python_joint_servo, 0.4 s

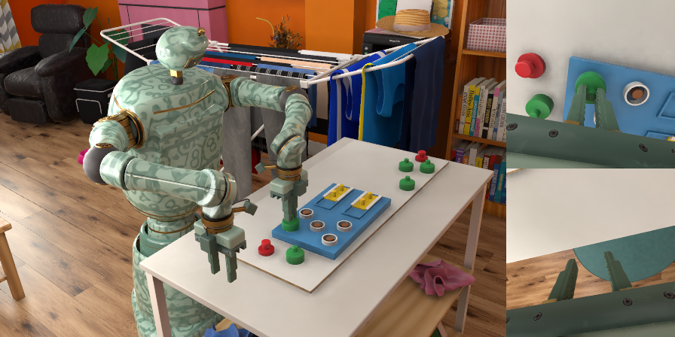R joints 119 43 -108 65 -110 104 -102, 643 -360 106, 0 0 -100, 100 -1 0, 41. L joints 111 -1 -99 62 131 -101 94, 586 -36 74, 0 0 -100, 0 100 0, 14. Torso joints 186. Base. Camera 1309 -978 786, -60 67 -43, 76 65 -6
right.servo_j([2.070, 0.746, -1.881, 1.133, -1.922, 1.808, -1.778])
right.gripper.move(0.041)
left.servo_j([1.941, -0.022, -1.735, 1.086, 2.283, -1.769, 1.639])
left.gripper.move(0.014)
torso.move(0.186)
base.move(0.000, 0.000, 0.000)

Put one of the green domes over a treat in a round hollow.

left.servo_j([1.937, -0.021, -1.737, 1.088, 2.272, -1.761, 1.639])
left.gripper.move(0.000)
